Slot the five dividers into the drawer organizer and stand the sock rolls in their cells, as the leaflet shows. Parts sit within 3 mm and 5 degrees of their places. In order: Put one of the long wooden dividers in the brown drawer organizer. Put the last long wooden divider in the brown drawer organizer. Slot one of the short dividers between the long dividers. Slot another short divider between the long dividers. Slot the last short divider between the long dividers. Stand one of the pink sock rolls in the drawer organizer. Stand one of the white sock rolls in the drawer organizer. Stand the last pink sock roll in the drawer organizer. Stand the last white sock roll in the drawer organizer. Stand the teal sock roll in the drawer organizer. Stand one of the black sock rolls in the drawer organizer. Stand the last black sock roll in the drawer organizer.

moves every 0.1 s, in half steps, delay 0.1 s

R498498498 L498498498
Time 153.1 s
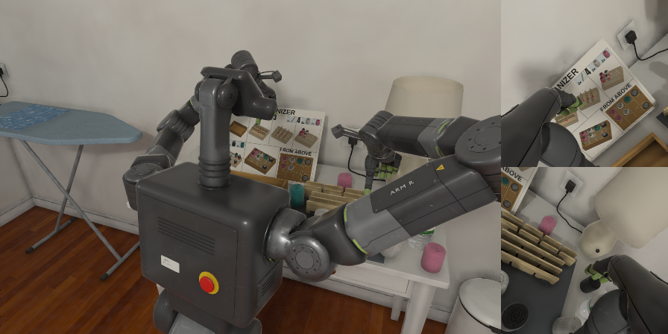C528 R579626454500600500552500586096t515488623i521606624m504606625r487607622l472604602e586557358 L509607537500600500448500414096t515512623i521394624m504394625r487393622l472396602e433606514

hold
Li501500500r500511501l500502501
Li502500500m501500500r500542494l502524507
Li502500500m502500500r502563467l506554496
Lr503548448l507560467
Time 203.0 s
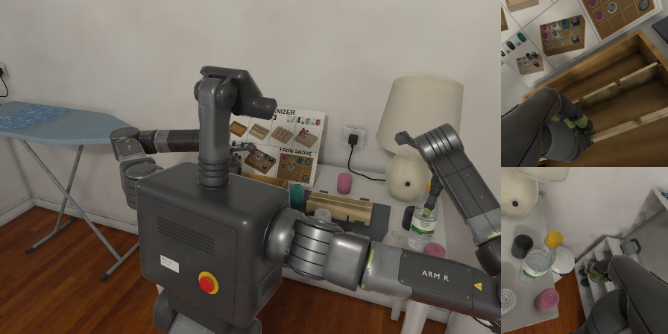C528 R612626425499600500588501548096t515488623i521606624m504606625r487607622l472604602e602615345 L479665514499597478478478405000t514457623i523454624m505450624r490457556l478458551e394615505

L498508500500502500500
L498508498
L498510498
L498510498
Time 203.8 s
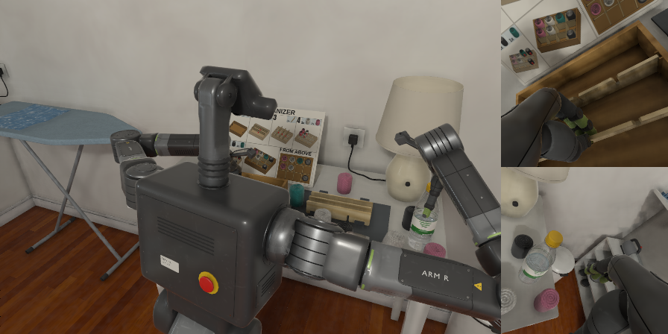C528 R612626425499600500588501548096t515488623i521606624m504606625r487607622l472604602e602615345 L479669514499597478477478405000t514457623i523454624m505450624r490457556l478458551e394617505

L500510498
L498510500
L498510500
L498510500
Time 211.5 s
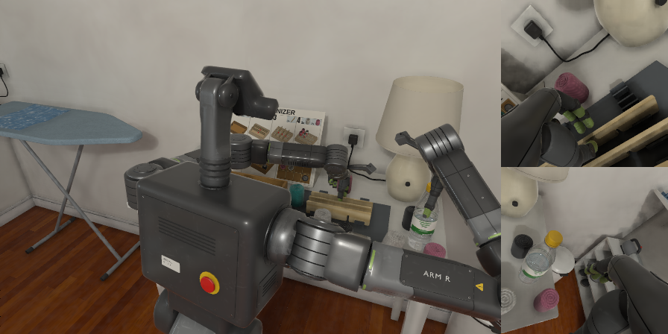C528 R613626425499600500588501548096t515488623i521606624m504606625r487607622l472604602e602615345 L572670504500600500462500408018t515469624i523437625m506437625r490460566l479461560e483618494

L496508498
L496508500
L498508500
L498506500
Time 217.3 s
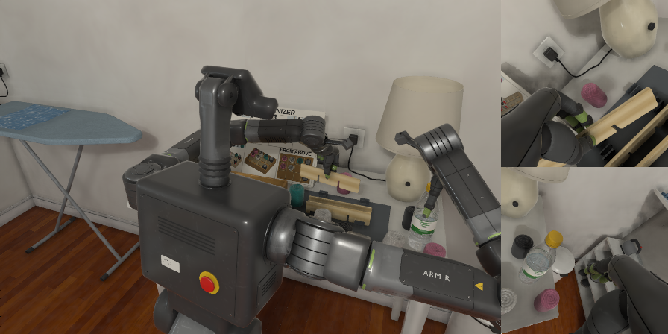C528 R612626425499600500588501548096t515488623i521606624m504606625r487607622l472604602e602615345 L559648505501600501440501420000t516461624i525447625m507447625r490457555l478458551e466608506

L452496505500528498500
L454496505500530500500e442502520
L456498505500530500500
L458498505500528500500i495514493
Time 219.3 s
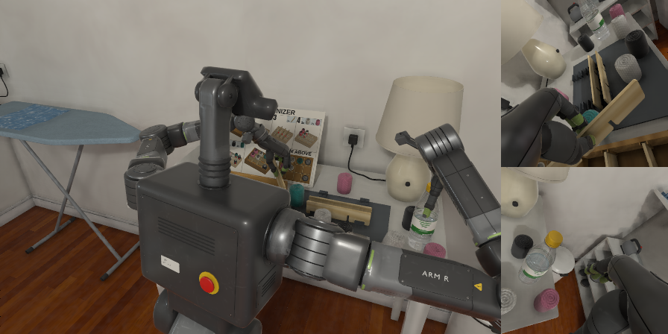C528 R612626425499600500588501548096t515488623i521606624m504606625r487607622l472604602e602615345 L517648510505600499401505515000t516461624i517447625m506449625r490457555l478458551e415617512

L448512506500522500500
L446520506500520500500t500470485i500516492
L446526504500516500500i496510495m497517490e460506486
L452524503500514500500i495507497
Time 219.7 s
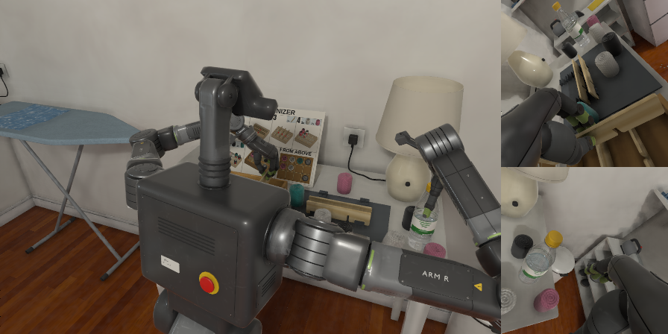C528 R612626425499600500588501548096t515488623i521606624m504606625r487607622l472604602e602615345 L507651511505600498405505531000t515462624i527450624m508447626r490457555l478458551e407620510

L462518502500510500500
L472512503500508500500t503470485i496511495
L486506502
hold
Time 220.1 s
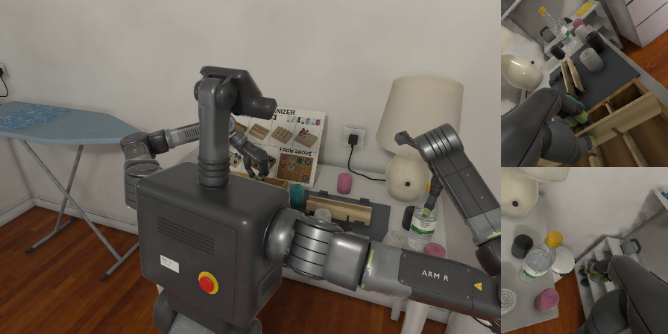C528 R612626425499600500588501548096t515488623i521606624m504606625r487607622l472604602e602615345 L499656512505600498408505539000t514461624i525447625m507447626r490457555l478458551e401621508

hold
hold
Lt504470485i496512494m498518489
hold
hold
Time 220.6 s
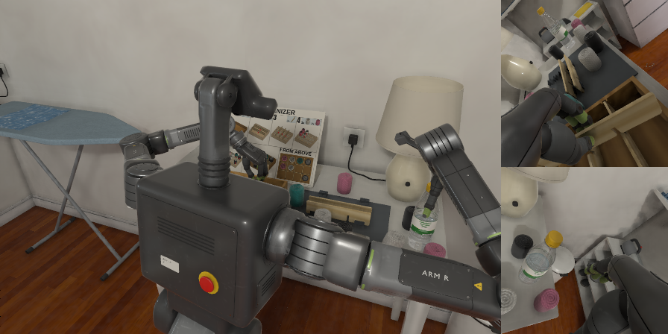C528 R612626425499600500588501548096t515488623i521606624m504606625r487607622l472604602e602615345 L498656512505600498408505540000t514461624i524447625m506447626r490457555l478458551e401621508

L498498500498498498500i497514494
L498500500498496498500
L498502498498496496500
L498502498498496496500
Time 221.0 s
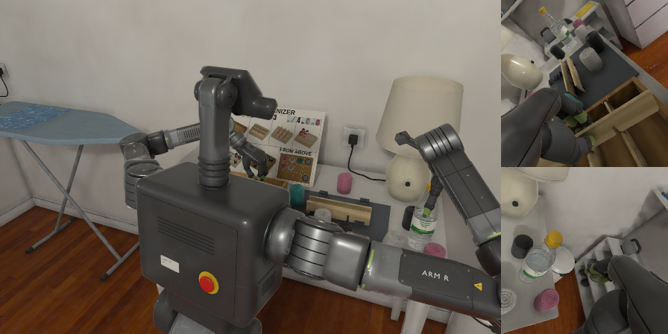C528 R612626425499600500588501548096t515488623i521606624m504606625r487607622l472604602e602615345 L498656512505600497408506538000t514461624i524447625m505447626r490457555l478458551e400621508

L498500498498496496500
L498500498500494496500
L498502498500494496500
L498502500498496496500
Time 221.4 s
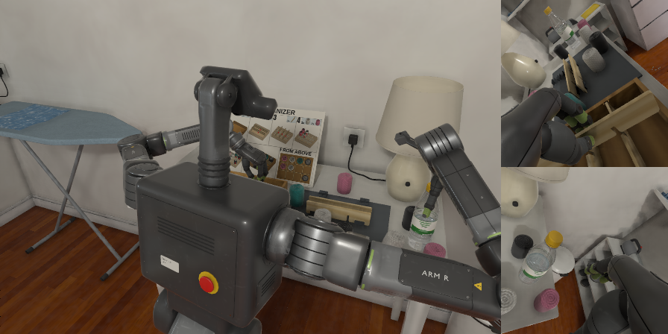C528 R612626425499600500588501548096t515488623i521606624m504606625r487607622l472604602e602615345 L498657512508600496407509535000t514461624i524447625m505447626r490457555l478458551e399622507

L498500500498496496500t505470485
L498500500498496496500
L498500498500496496500
L498500498500496496500
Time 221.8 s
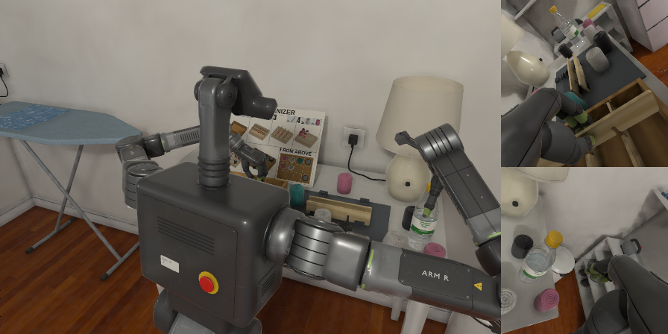C528 R612626425499600500588501548096t515488623i521606624m504606625r487607622l472604602e602615345 L498658512511599495406512532000t514461624i524447625m505447626r490457555l478458551e397623506

hold
hold
L500498500
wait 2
L498498498
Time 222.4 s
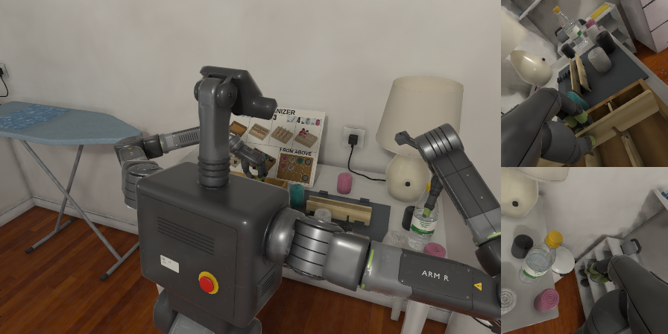C528 R612626425499600500588501548096t515488623i521606624m504606625r487607622l472604602e602615345 L499658512513599495406514530000t514461624i524447625m505447626r490457555l478458551e396623506

L498498498500502500500t505470486i496515493
L498500498498504500500
L500500498498506500500
L500500496498506500500t505469485i493512494
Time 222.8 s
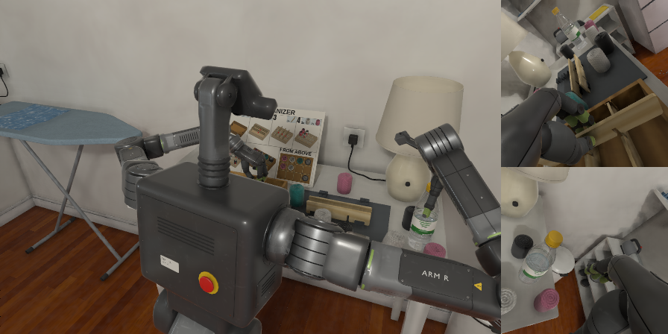C528 R612626425499600500588501548096t515488623i521606624m504606625r487607622l472604602e602615345 L498658512512599494406514532000t515462624i527449624m506447626r490457555l478458551e397623506

L498500496498504500500
L498502498500504500500
L498502500t506470485i497516492
L500504498
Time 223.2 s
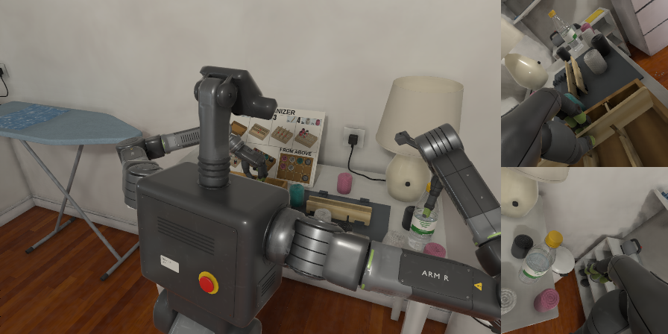C528 R612626425499600500588501548096t515488623i521606624m504606625r487607622l472604602e602615345 L499659512512599493407514535000t515461624i523446625m505448625r490457555l478458551e397624506

L498506498
L498506498t505468484i493512494
L498506500
L498508500
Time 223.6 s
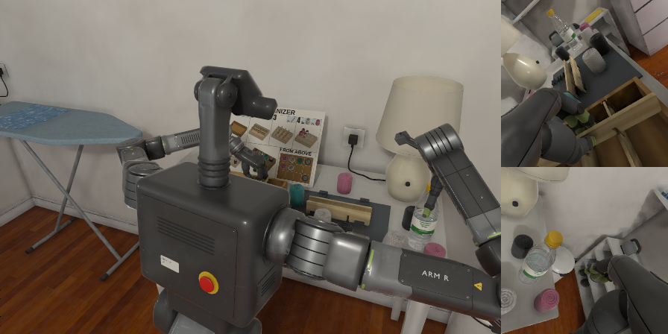C528 R612626425499600500588501548096t515488623i521606624m504606625r487607622l472604602e602615345 L499660512512599493407514535000t515462624i526449624m506448625r490457555l478458551e398624506

L498508498
L498508498t506468484i494514493
hold
hold
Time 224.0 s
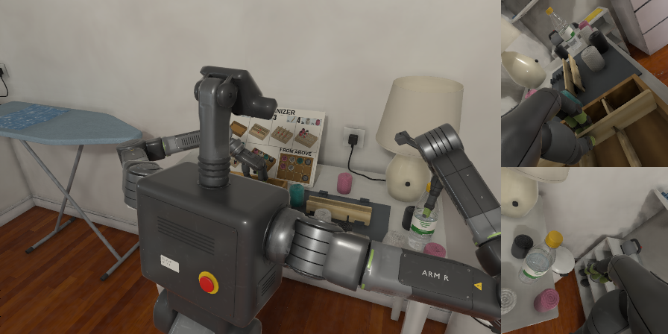C528 R612626425499600500588501548096t515488623i521606624m504606625r487607622l472604602e602615345 L499663512512599492407514535000t515462624i520447625m505449625r490457555l478458551e398625506

Lm499515491
hold
hold
L500498498500504502500t504469484
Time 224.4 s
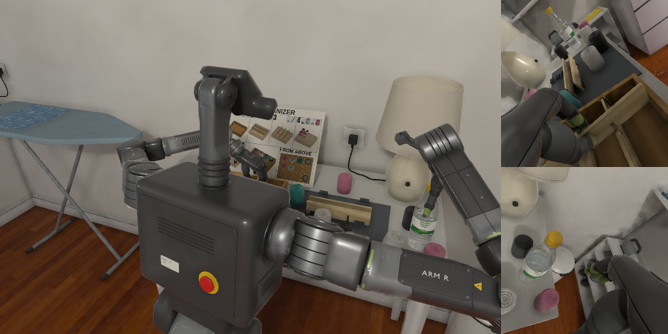C528 R612626425499600500588501548096t515488623i521606624m504606625r487607622l472604602e602615345 L499663512512599493407514535000t516462624i517447624m506449625r490457555l478458551e397625506

L500500498500508502500
L500500498500510504500
L500500498500510504500t502469485i502516493
L500500498500510504500
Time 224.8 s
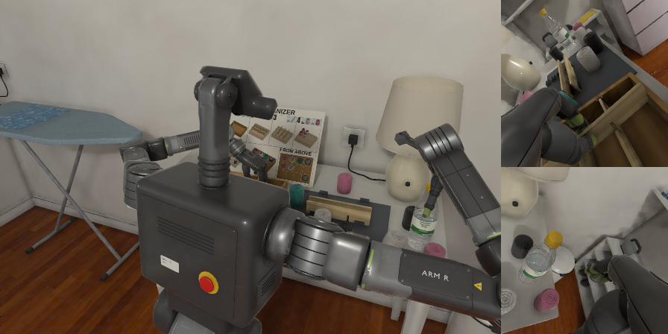C528 R612626425499600500588501548096t515488623i521606624m504606625r487607622l472604602e602615345 L499663512509599492409512540000t516461624i517447624m506449625r490457555l478458551e399626506

L498500500500510504500
L498498500502510504500
L500500498502510504500
L500500498500508504500
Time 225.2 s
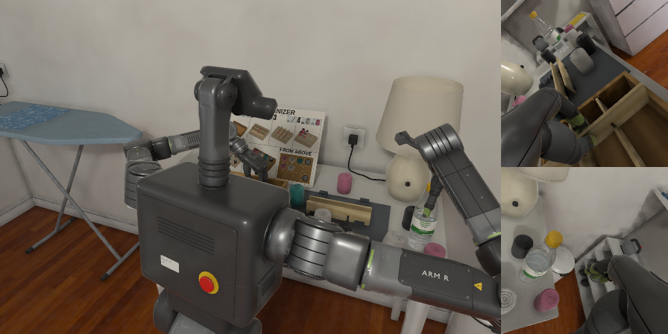C528 R612626425499600500588501548096t515488623i521606624m504606625r487607622l472604602e602615345 L499663512506600493412509547000t516462624i518447625m507449625r490457555l478458551e402626508

L500500500500508504500t501469484
hold
hold
hold
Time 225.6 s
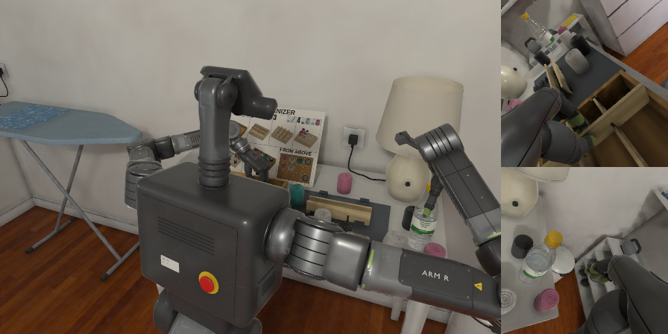C528 R612626425499600500588501548096t515488623i521606624m504606625r487607622l472604602e602615345 L499664512503600493414507551000t516462624i518447625m507449625r490457555l478458551e405626508

L498500498500500502500
L498506500t500469485i501516492
L498508500500502502500
L498510498t499469485i498513494
L496512498t499468484i493506497
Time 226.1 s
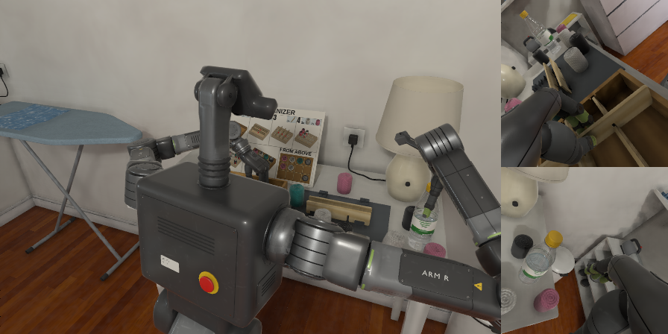C528 R612626425499600500588501548096t515488623i521606624m504606625r487607622l472604602e602615345 L499665512502600493414506551000t516463624i529448625m507449625r490457555l478458551e405626509

L496512498i494509496
L498508500i497513494
L498508500e500496500
L498508500
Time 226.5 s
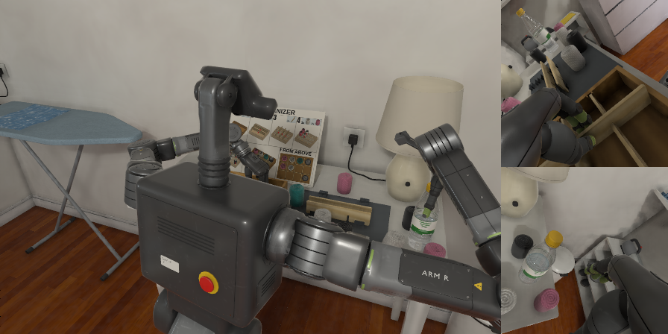C528 R612626425499600500588501548096t515488623i521606624m504606625r487607622l472604602e602615345 L499667512502600493415505552000t515461624i524446625m507449625r490457555l478458551e405627508

L498508500
L498510498
L498508498
L498508498
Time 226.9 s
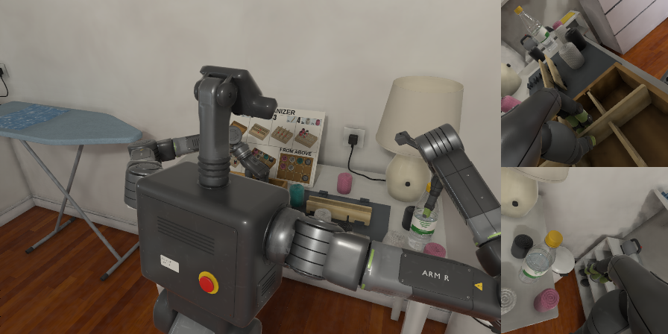C528 R612626425499600500588501548096t515488623i521606624m504606625r487607622l472604602e602615345 L499670512502600493414505552000t515461624i525446625m507449625r490457555l478458551e405627508

L498510498
L498510500
L498510500
L498506500
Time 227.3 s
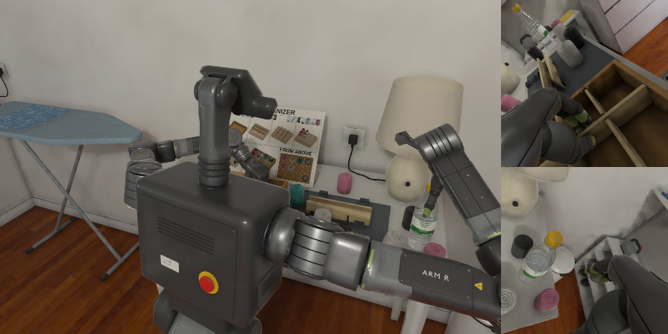C528 R612626425499600500588501548096t515488623i521606624m504606625r487607622l472604602e602615345 L499672512502600493414505552000t515461624i525446625m507449625r490457555l478458551e405628508

L498498500
Lt501469484
hold
hold
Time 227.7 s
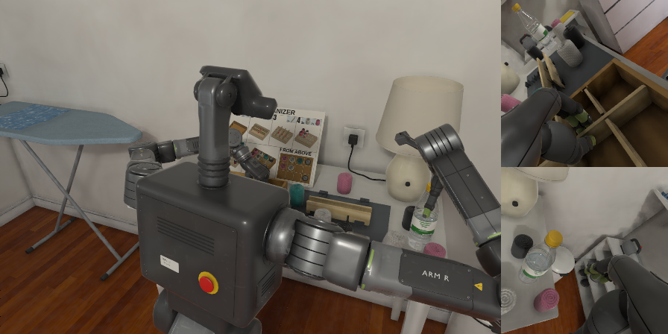C528 R612626425499600500588501548096t515488623i521606624m504606625r487607622l472604602e602615345 L499672512502600493414505552000t515462624i525446625m507449625r490457555l478458551e406628508

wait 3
L498498498500498500500
L498498498500494500500t502469485
L498498498500494500500
L498498498500494500500
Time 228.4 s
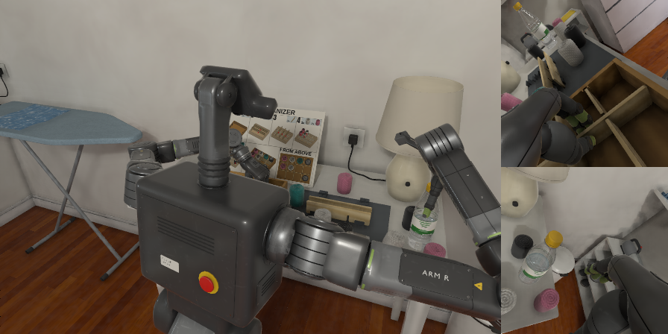C528 R612626425499600500588501548096t515488623i521606624m504606625r487607622l472604602e602615345 L499672512502600493414505550000t515461624i525446625m507448625r490457555l478458551e405628508

hold
hold
hold
hold
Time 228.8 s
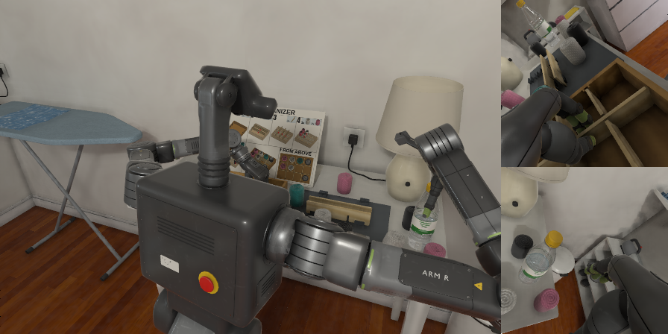C528 R612626425499600500588501548096t515488623i521606624m504606625r487607622l472604602e602615345 L499672512502600493412505548000t515461624i525447625m507448625r490457555l478458551e404628508

L498500500
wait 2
L498500498500498500500
L498500498500496500500
L498498500500494500500
L498498500500494500500t503469485i495514494
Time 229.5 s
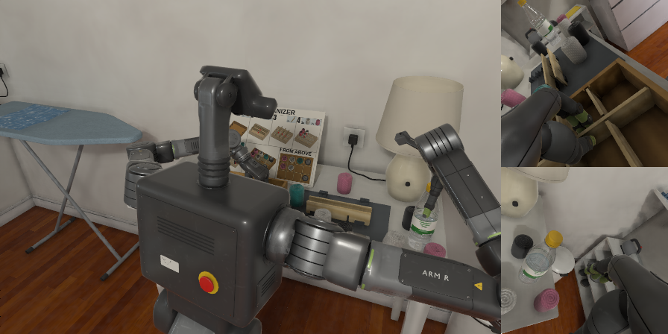C528 R612626425499600500588501548096t515488623i521606624m504606625r487607622l472604602e602615345 L499672512502600493411505546000t515461624i525447625m507448625r490457555l478458551e404628508

hold
hold
Lt502476489i498511495m498512493
Lt501492497i500504498m499504498
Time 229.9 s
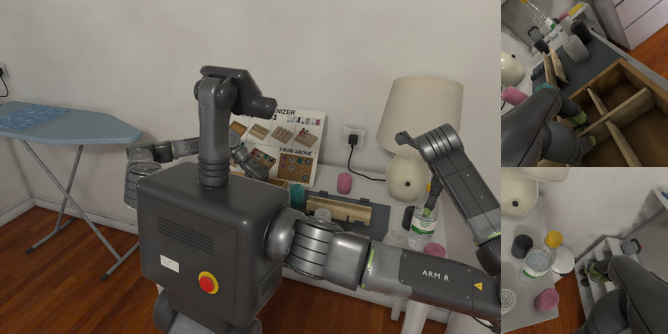C528 R612626425499600500588501548096t515488623i521606624m504606625r487607622l472604602e602615345 L499672512502600493410505544000t515461624i522447625m507448625r490457555l478458551e404628508

Lt500501500i501499500m499500500
Li500498500m499499500
Lt500501500i500498500m500498500
Lt500501500i500498500m500498500
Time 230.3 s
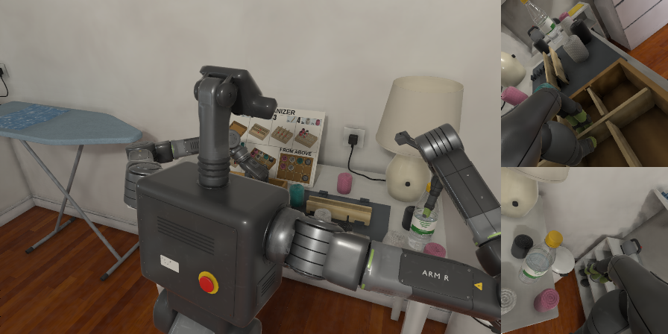C528 R612626425499600500588501548096t515488623i521606624m504606625r487607622l472604602e602615345 L499672512502600493410505544003t515464624i523445625m507446626r490457555l478458551e404628508

Lt500505499i500495500m500493499r500501502l500501501
L498498498t500507500i500494501m500491500l500500503
Lt500504500i500495500m499493500r500501505l500501504
Ll501502506
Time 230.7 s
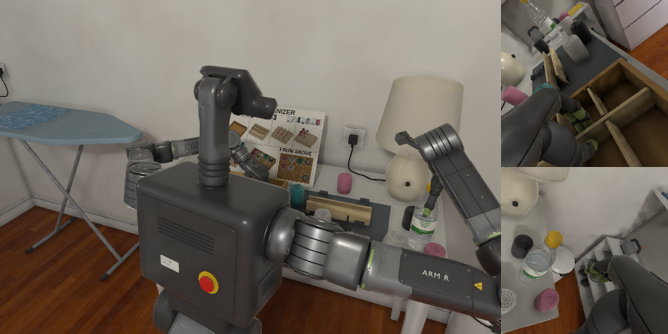C528 R612626425499600500588501548096t515488623i521606624m504606625r487607622l472604602e602615345 L499672512502600493410505544016t515469624i523439625m507438625r490458558l478458553e404628507

Lr500501507
Ll500500502
Lr500501503l500500502
Lr500500502
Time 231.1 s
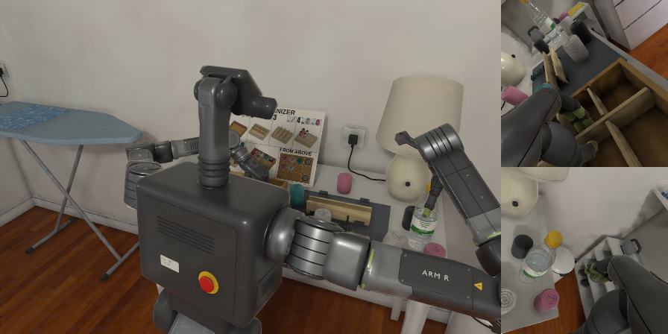C528 R612626425499600500588501548096t515488623i521606624m504606625r487607622l472604602e602615345 L499672512502600493410505544018t515470624i523438625m506437625r490460565l478460558e403628507

hold
L498496498l500501501
L498484498
L498470500
L498464500
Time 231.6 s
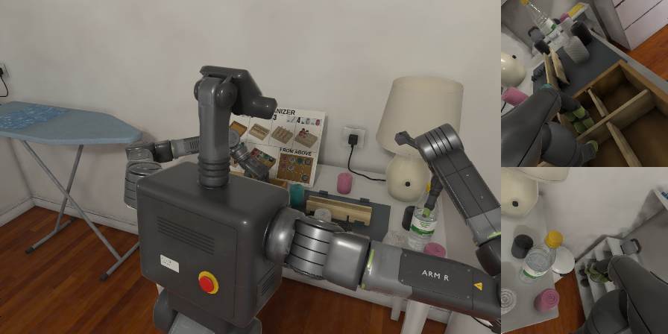C528 R612626425499600500588501548096t515488623i521606624m504606625r487607622l472604602e602615345 L499670512502600493410505544018t515470624i523438625m506437625r490460566l478461560e403627508

L498466498
L500476498
hold
hold
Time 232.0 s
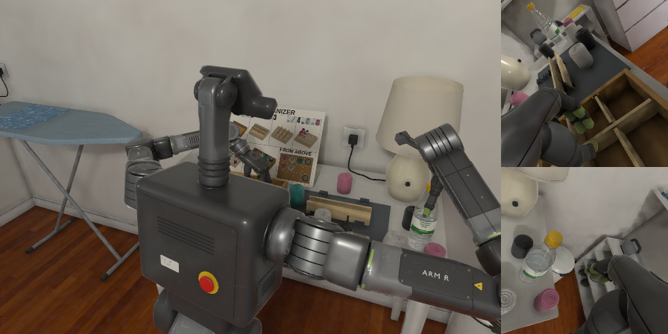C528 R612626425499600500588501548096t515488623i521606624m504606625r487607622l472604602e602615345 L499664512502600493410505544018t515470624i523438625m506437625r490460566l478461560e404625508

hold
L510482497500494500500
L525464493500486500500
L541454490502476500500
L549456487502470502500
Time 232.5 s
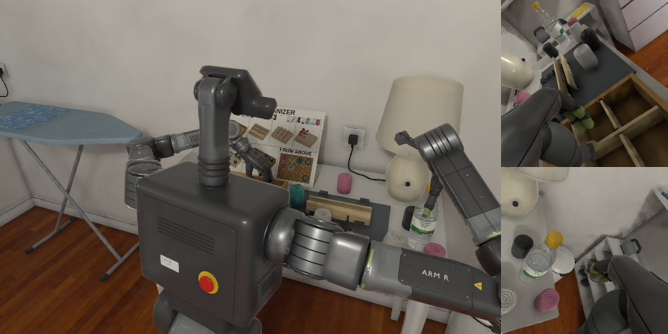C528 R612626425499600500588501548096t515488623i521606624m504606625r487607622l472604602e602615345 L502661511502600493408505540018t515470624i523438625m506437625r490460566l478461560e405624509

L549466487500466502500e529474511
L545476489500466500500
L539484490502466500500
L537486490502464500500
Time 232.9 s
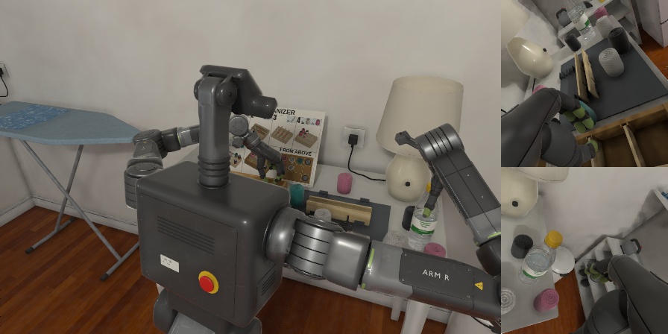C528 R613626425499600500588501548096t515488623i521606624m504606625r487607622l472604602e602614344 L512654509503600494402504517018t515470624i523438625m506437625r490460566l478461560e411619511

L535486492500464502500
L533488490500466502500
L533490490502466500500
L533492490502464500500
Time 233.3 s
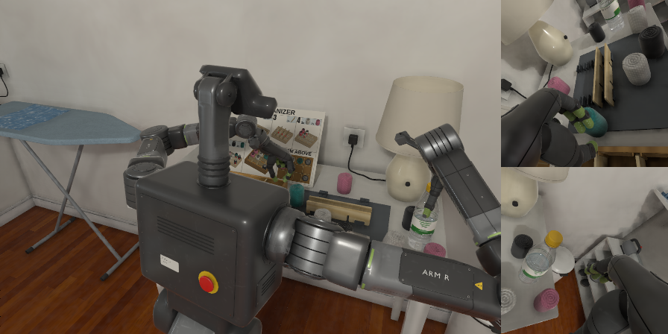C528 R612626425499600500588501548096t515488623i521606624m504606625r487607622l472604602e602614344 L520652507502600495400502492018t515470624i523438625m506437625r490460566l478461560e418617513

L533492492500464502500
L535494490500464502500e549482505
L537496490502466500500
L539496490502466500500
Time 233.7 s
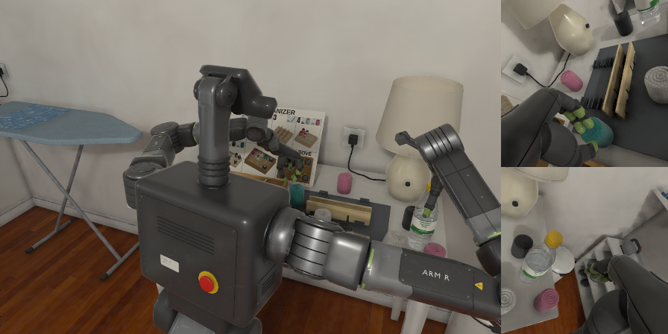C528 R612626425499600500588501548096t515488623i521606624m504606625r487607622l472604602e602614344 L528651506502600497406501466018t515470624i523438625m506437625r490460566l478461560e427614514

L543498489502466502500
L547500489500466502500
L553502486500464502500
L557504486502464502500
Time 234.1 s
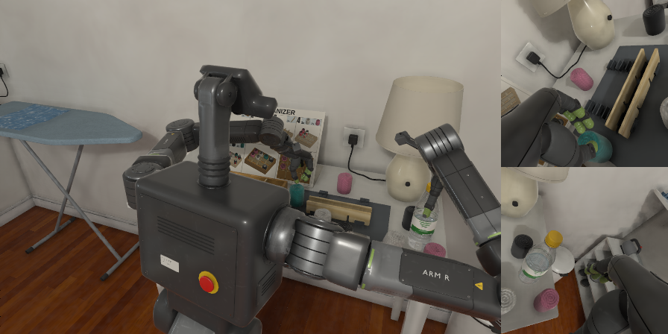C528 R612626425499600500588501548096t515488623i521606624m504606625r487607622l472604602e602614344 L538651503502600498417501444018t515470624i523438625m506437625r490460566l478461560e440612513

L559506484502466502500
L561510483502466500500e590492472
L561514483502466500500
L561516483502466502500
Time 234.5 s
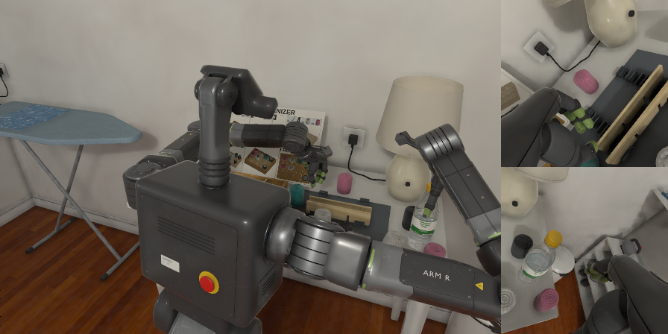C528 R613626425499600500588501548096t515488623i521606624m504606625r487607622l472604602e602614344 L551653500501600499435500424018t515470624i523438625m506437625r490460566l478461560e459611509

L557520486500466502500
L551522488502468500500
L541530490502476500500
L531538491502486500500
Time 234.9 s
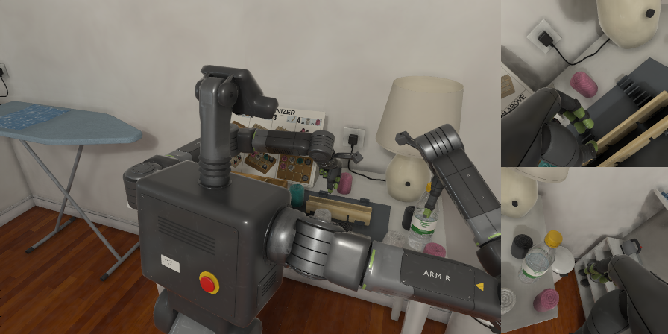C528 R613626425499600500588501548096t515488623i521606624m504606625r487607622l472604602e602615345 L563657498500600500455500410018t515470624i523438625m506437625r490460566l478461560e476612500

L520538496500494500500
L514532497
L506518497
hold
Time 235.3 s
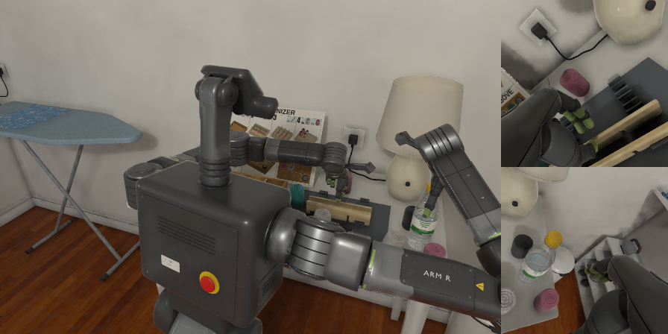C528 R612626425499600500588501548096t515488623i521606624m504606625r487607622l472604602e602615345 L569665496499600500462499408018t515470624i523438625m506437625r490460566l478461560e482617495

hold
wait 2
L498500500
L500504500
L500506500
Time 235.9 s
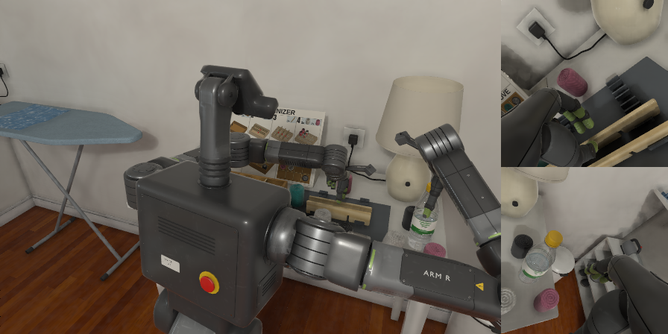C528 R612626425499600500588501548096t515488623i521606624m504606625r487607622l472604602e602615345 L569666496500600500461500408018t515470624i523438625m506437625r490460566l478461560e482617495

L500506498e504498498
L498506498502500498500
L498506498
L498508500
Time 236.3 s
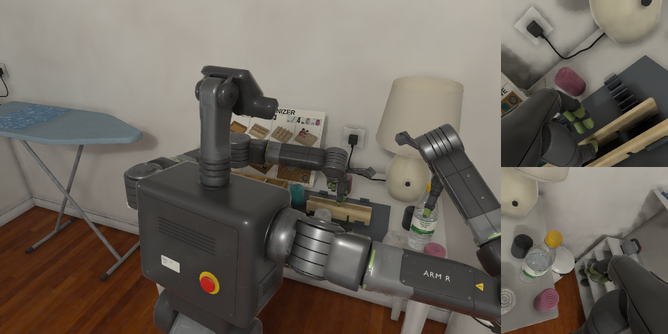C528 R613626425499600500588501548096t515488623i521606624m504606625r487607622l472604602e602615345 L570668496500600501461501408018t515470624i523438625m506437625r490460566l478461560e483618495

L498508500
L498508498
L498506498
L498506498
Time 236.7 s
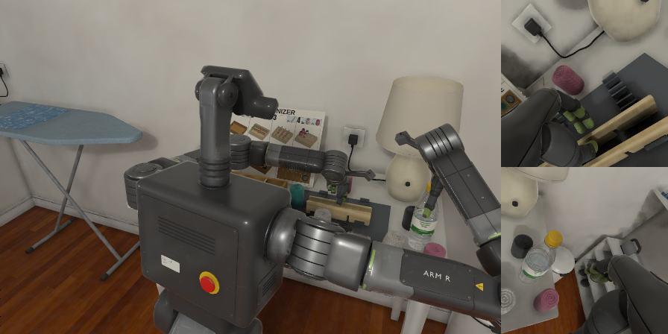C528 R613626425499600500588501548096t515488623i521606624m504606625r487607622l472604602e602615345 L570671496500600501461501408018t515470624i523438625m506437625r490460566l478461560e483619495

L496506500
L496506500
L498502500
hold
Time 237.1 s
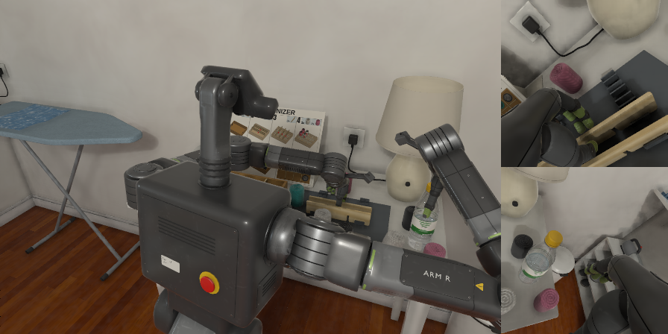C528 R612626425499600500588501548096t515488623i521606624m504606625r487607622l472604602e602615345 L569672496500600501461501408018t515470624i523438625m506437625r490460566l478461560e482620495

hold
hold
Lt500496500i500503500m500505500
L496498496
L495498494i500504500m500505500
